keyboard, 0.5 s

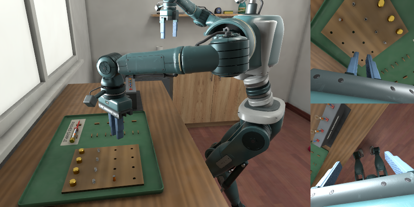R 71 111 1210, 0 100 0, 55 0 84, 110. L -118 341 604, 0 100 0, -67 0 75, 20. Base. Camera 442, 0 38 93, 100 0 0

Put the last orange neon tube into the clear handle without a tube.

L> d1 f31 s90
